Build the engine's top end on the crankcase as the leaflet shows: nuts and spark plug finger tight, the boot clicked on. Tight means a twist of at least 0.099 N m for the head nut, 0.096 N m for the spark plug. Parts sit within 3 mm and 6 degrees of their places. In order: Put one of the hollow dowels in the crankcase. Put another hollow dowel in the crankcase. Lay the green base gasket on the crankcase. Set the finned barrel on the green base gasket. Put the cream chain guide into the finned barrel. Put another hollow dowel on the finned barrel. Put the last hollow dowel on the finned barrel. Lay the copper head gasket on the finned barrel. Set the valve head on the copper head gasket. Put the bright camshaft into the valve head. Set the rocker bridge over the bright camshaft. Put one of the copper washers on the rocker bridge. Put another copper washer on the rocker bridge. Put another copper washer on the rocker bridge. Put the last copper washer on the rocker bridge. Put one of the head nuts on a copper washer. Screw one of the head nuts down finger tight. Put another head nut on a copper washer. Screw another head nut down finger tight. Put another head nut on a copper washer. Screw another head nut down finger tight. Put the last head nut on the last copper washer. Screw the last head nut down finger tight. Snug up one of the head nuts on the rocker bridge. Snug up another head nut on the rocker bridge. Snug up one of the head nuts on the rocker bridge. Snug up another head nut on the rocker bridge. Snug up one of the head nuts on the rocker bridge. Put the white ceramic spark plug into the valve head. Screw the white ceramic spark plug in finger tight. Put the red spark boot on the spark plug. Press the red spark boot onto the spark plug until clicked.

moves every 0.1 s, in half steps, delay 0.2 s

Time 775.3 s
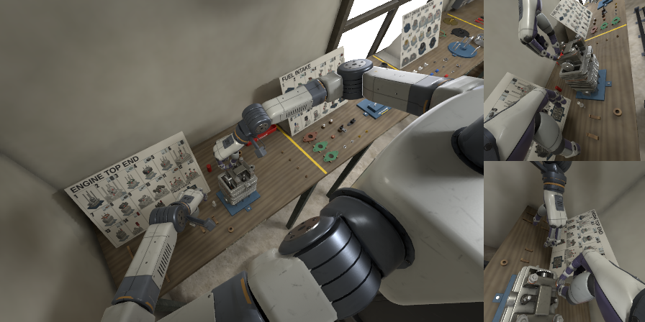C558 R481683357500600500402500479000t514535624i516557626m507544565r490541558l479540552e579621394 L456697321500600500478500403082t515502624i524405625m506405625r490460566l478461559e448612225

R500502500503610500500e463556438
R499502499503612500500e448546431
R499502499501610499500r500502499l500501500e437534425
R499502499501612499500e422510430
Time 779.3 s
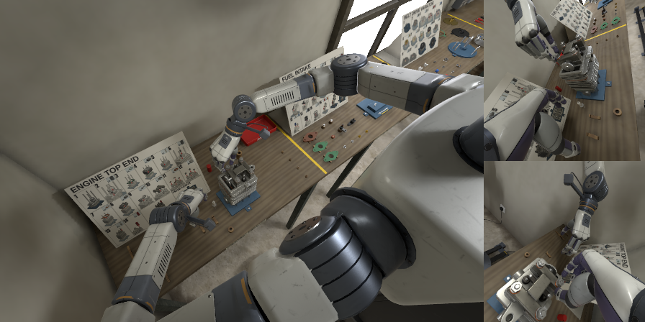C558 R481682357500600501440501420013t515527625i515567625m506544574r490540566l479539560e572615393 L456697321499600500478500403082t515502624i524405625m506405625r490460566l478461559e448612225

R499500499500400500500e406486422
R500500500500418500500
R500502500501446499500
R501502501
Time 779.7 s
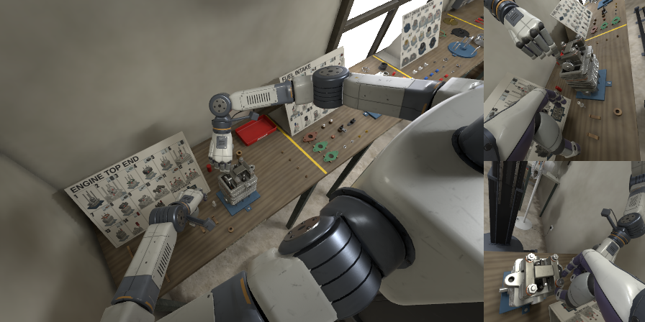C558 R481683357499600499502499400013t515527625i515567625m506544574r490540566l479539560e557615381 L456697321500600500478500403082t515502624i524405625m506405625r490460566l478461559e448612225

R501500501501492499500
hold
hold
hold
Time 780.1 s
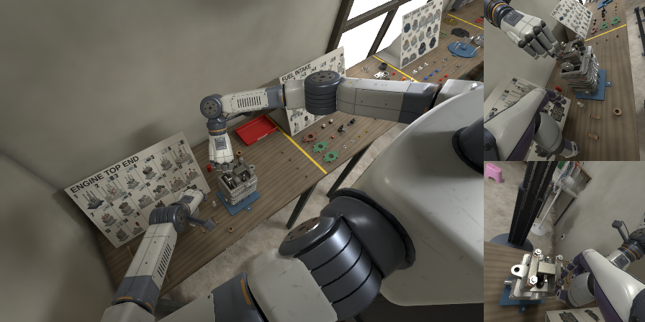C558 R481683357500600500519500402013t515527625i515567625m506544574r490540566l479539560e549614373 L456697321500600500478500403082t515502624i524405625m506405625r490460566l478461559e448612225

hold
Rt500506500i500496500
hold
Ri500495500
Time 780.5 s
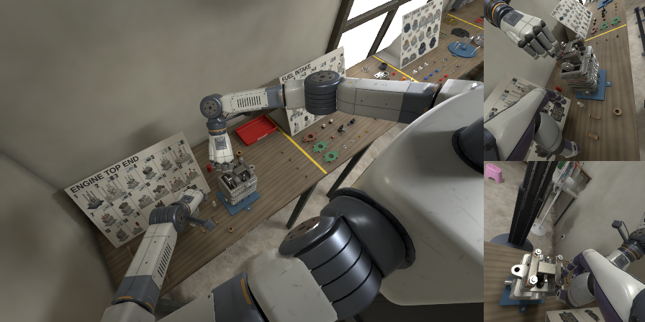C558 R481683357500600500519500402013t515527625i515567625m506544574r490540566l479539560e549614373 L456697321500600500478500403082t515502624i524405625m506405625r490460566l478461559e448612225

Rt500505500i500495500
Rt500505500i501495500
Rt500503500i501495500
Rt500502499i500498499
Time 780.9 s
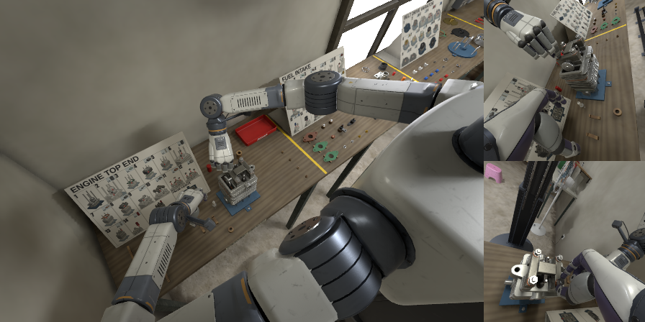C558 R481683357500600500519500402003t515534625i515560626m506544574r490540566l479539560e549614373 L456697321500600500478500403082t515502624i524405625m506405625r490460566l478461559e448612225

Rt501508497i501493497m500500499r500500499l500500499
Rt501514495i502488495m500500497r500500497l500500497
Rt502517494i503485495
R500500500500510500500m500500497r500500497l500500497
R500500500500530500500m500500497r500500497l501500498
R500502500500556500500m500500497r500500497l501500498
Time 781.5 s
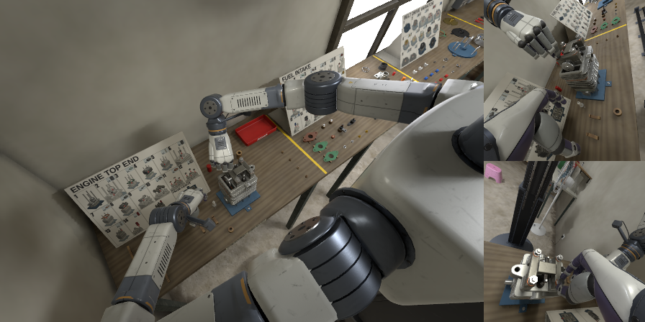C558 R481683357500600500519500402001t515535624i516558625m506544572r490540564l479539558e549614373 L456697321500600500478500403082t515502624i524405625m506405625r490460566l478461559e448612225

R501502501501582501500m500500497r500500497l500500498e582514577
R500500500501600501500e593508580
R500500500500608500500m500500497r500500497l500500498e592498573
R499500499499604501500e575490555
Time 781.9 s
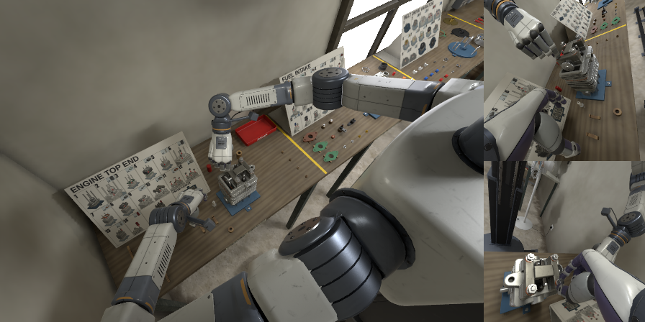C558 R481683357500600500495500400000t515536624i517558625m507544569r490540561l480539555e558616382 L456697321500600500478500403082t515502624i524405625m506405625r490460566l478461559e448612225

R499500499499594501500m500500497r500501498l500501498e556478544
R500500497499582501500e538478531
R500500497499578501500e534506515
R500500497499578501500t504516495m500501498r499501499l500501499e535550497
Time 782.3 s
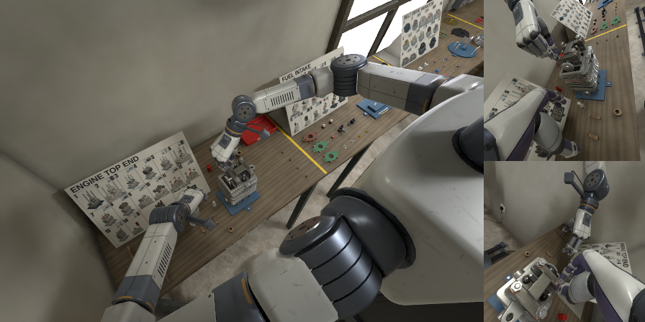C558 R481683357500600501428501430000t514536624i517558625m507544565r491540558l479540553e573614394 L456697321499600500478500403082t515502624i524405625m506405625r490460566l478461559e448612225

R499500499500584500500e534578481
R499500499500592500500e520580469
R499500499500600500500t506516495i501487495r500502499
R499502499500606500500
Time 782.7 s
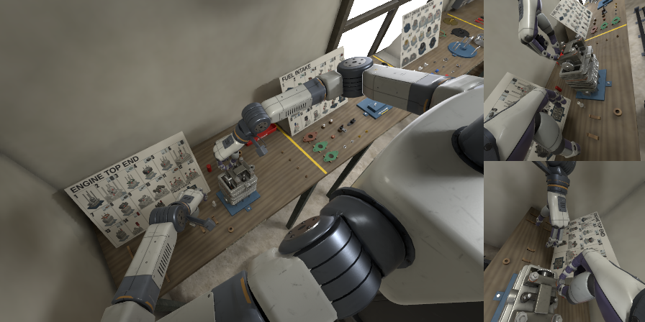C558 R481683357500600500403500475001t513536624i517558625m507545563r490541557l478541551e579620394 L456697321500600500478500403082t515502624i524405625m506405625r490460566l478461559e448612225

R497502497501608499500e465554443
R499500499501612499500e446538438
R499500499501612499500e435528432
R499500499501612499500e425510433
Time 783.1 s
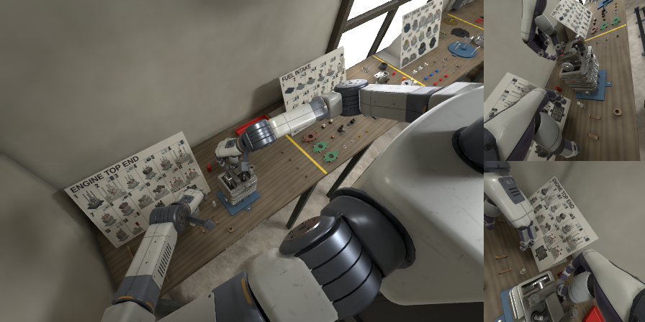C558 R481683357500600499408500540001t514535624i516558625m507545562r490543556l478541551e578633386 L456697321499600500478500403082t515502624i524405625m506405625r490460566l478461559e448612225

R499500496501608499500e418488440
R497500497501592499500e423474452
R497500497500572497500e441480459
R499500499500542497500
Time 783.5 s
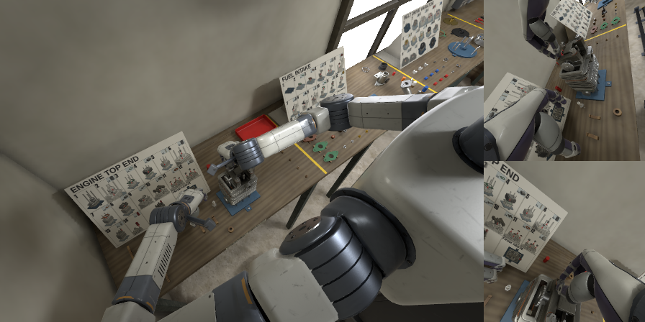C558 R481683357499600499457500590001t515536624i516558625m507545562r490543556l478541551e566635375 L456697321499600500478500403082t515502624i524405625m506405625r490460566l478461559e448612225

Rt506516494
hold
R499500499500502497500
hold
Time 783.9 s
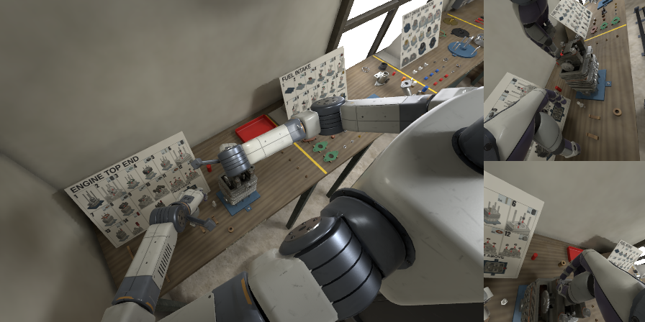C558 R481683357499600500489500599001t514536624i516558625m507545562r490543556l478541551e559633370 L456697321499600500478500403082t515502624i524405625m506405625r490460566l478461559e448612225

hold
Rt503509497i501492497
Rt500501500i500499500
Rt500498500i500502500
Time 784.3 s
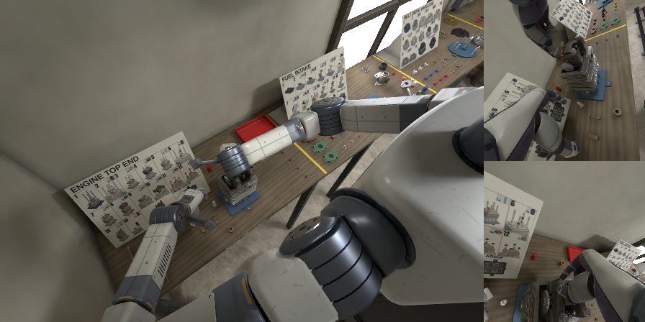C558 R481683357499600500489500599001t515536624i516559625m507545562r490543556l478541551e558633369 L456697321499600500478500403082t515502624i524405625m506405625r490460566l478461559e448612225

Rt500496500i500504500
R500500500t501492500i500507500m500500502r500499502l500499501
Ri499506500m500499505r500498504l500499503
Rt500496500i499503500m500499508r500497505l500499503
Rm500500505r500499506l501499505
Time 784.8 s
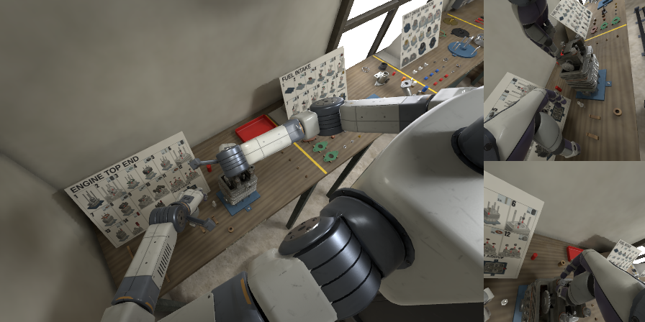C558 R480683357499600500489500599008t515531624i516563625m507545563r490543556l478541551e558633369 L456697321500600500478500403082t515502624i524405625m506405625r490460566l478461559e448612225

R500500500500490500500m500500502l500500503
R500500500500472500500m500500502r500500504l500500503
R501500501500446500500
R501500501500420500500l500500502e545478565
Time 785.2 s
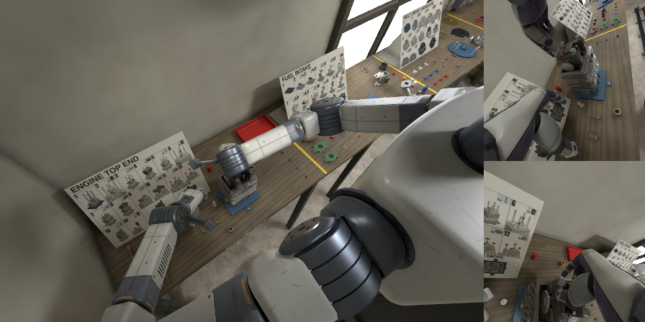C558 R481682357500600500488500599013t515527624i515567626m507544569r490541563l479540556e558633369 L456697321500600500478500403082t515502624i524405625m506405625r490460566l478461559e448612225

R501500501500400500500m499500502r500500501l501499502e556468579
R500498500500392500500e560460578
R501500499499392499500m500500502e559458571
R501500499499390499500m500500502e554452565
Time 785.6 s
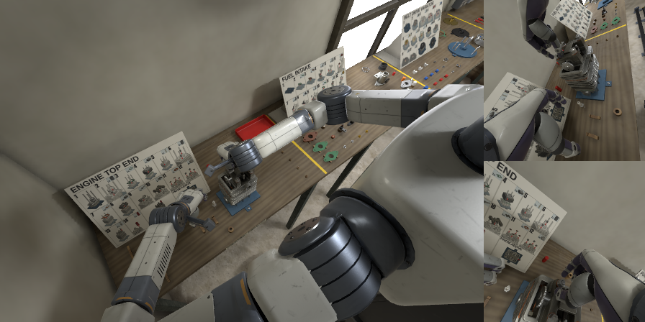C558 R480683357500600501444500583013t515527624i515567626m507543571r490540565l478540559e566629380 L456697321500600500478500403082t515502624i524405625m506405625r490460566l478461559e448612225

R501500499497390500500e543446556
R501500501499392501500e529438547
R500500503499400501500
R500500503499412501500
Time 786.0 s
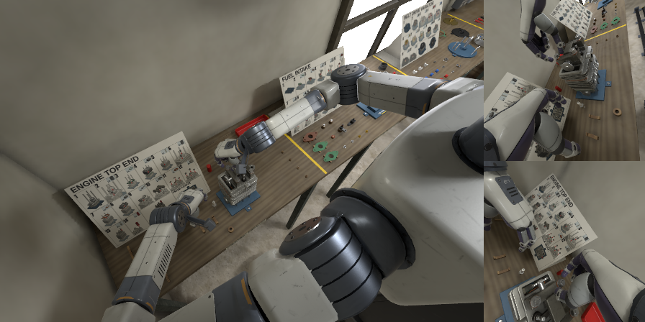C558 R481682356501600501403501526012t515528624i515567626m506543574r490540566l479539559e575620392 L456697321500600500478500403082t515502624i524405625m506405625r490460566l478461559e448612225

R497500503497424500500
R497500503497428500500
R496498501499428501500
R497498500499428501500e491542479
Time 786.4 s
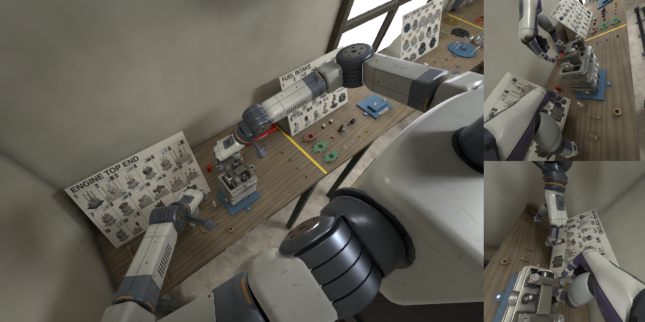C558 R481683357501600501406501467012t515527624i515566625m506543574r490540566l479539559e575609397 L456697321500600500478500403082t515502624i524405625m506405625r490460566l478461559e448612225

R500500500499424501500e480554467
R501502499500410500500
R500502500500398500500
R497502497500392500500
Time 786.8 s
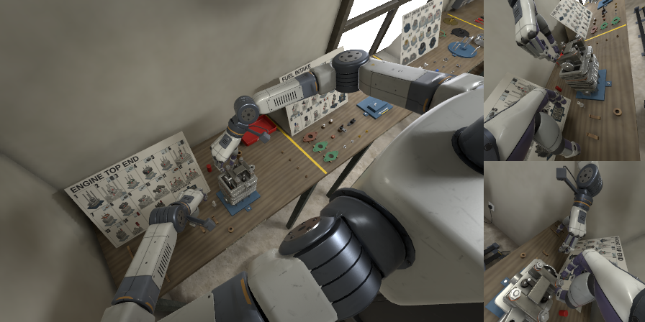C558 R481682357500600500431500428012t515527624i515566625m506543574r490540566l479539559e572614393 L456697321499600500478500403082t515502624i524405625m506405625r490460566l478461559e448612225

R496502498500396500500
R496500498500414500500
R500500500501438499500
R501500501501466499500
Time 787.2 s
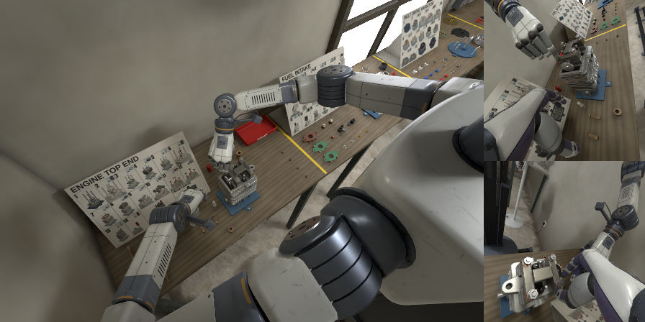C558 R481683357500600500491500400012t515527624i515566625m506543574r490540566l479539559e558616381 L456697321499600500478500403082t515502624i524405625m506405625r490460566l478461559e448612225

hold
hold
hold
hold
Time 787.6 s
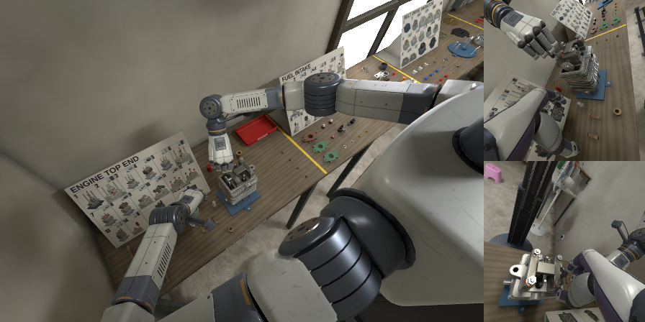C558 R480683357500600499520499402012t515527624i515566625m506543574r490540566l479539559e549614372 L456697321500600500478500403082t515502624i524405625m506405625r490460566l478461559e448612225

hold
Rt500505500i501495500
hold
Rt500505500i500494500
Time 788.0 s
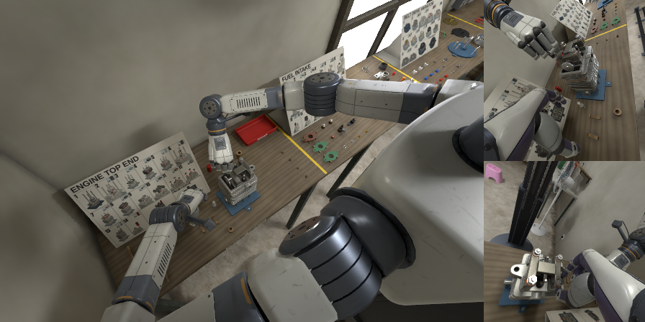C558 R480683357500600500520500402012t515527624i515566625m506543574r490540566l479539559e549614372 L456697321500600500478500403082t515502624i524405625m506405625r490460566l478461559e448612225

Rt500504500i500495500
Rt500504500i500495500
Rt500502500i501494500
R500500500500506500500t500504499i501495499
